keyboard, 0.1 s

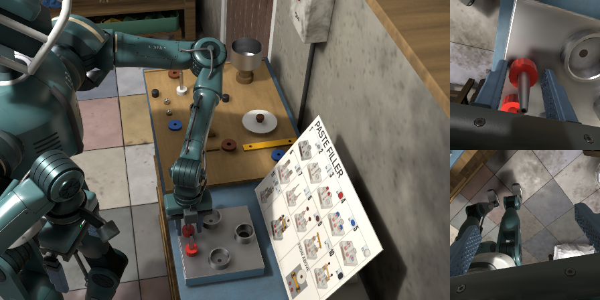R -227 838 567, 0 100 0, -30 0 -95, 110. L -54 1161 877, 1 100 1, 98 -1 21, 40. Base. Camera 1227, 2 71 71, 100 -3 0

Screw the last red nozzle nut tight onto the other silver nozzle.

L> f1 q11 z5
